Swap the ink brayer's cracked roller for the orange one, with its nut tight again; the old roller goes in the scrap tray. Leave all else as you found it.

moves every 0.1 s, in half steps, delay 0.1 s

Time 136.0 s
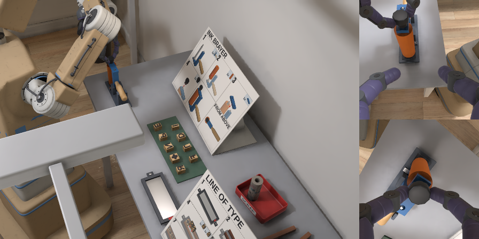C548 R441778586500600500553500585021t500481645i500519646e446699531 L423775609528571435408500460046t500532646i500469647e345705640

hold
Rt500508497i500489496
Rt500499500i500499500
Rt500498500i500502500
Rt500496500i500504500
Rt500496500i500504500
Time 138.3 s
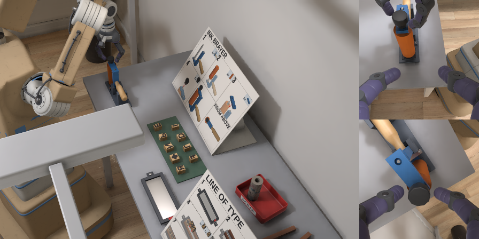C548 R441778586500600500401500513036t500473646i500526646e437690528 L423775609528571435408500460046t500532646i500469647e345705640

R500498498500390500500e505506503
R500498498500388500500e501504504
R498496498500392500500e499502504
R500498498500392500500e498502502
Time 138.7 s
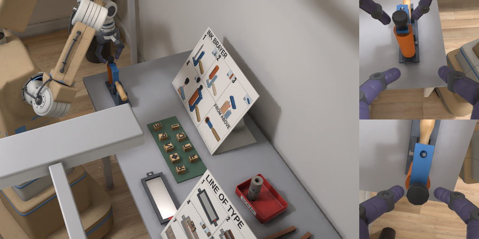C548 R441778586500600500421500439036t500473646i500526646e438691529 L423775609528571435408500460046t500532646i500469647e345705640

R500496498500390500500e498502502
R499498496500390500500e503504504
R499498496500390500500e503504504
R499498496500392500500e501504504
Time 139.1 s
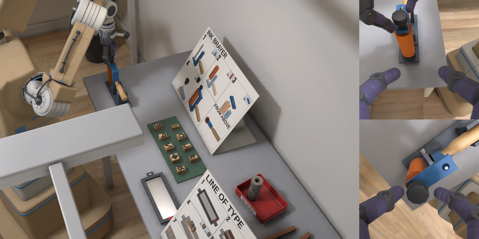C548 R441778586500600500487500401036t500473646i500526646e438691529 L423775609528571435408500460046t500532646i500469647e345705640

R500498498500390500500e501504504
R500498498502392500500e500502502
R497498496500390500500e498502502
R499498496500390500500e501502504
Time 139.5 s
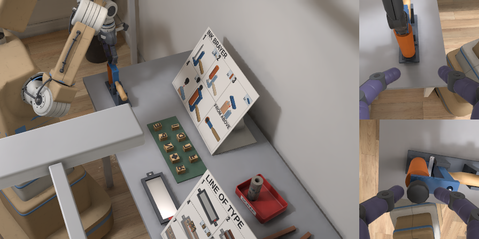C548 R441778586500600500560500420036t500473646i500526646e438690528 L423775609528571435408500460046t500532646i500469647e345705640

R500496498500388500500e503504504
R500498498500392500500e503504504
R500498498500398500500e501504504
R499498496500418500500e496500503
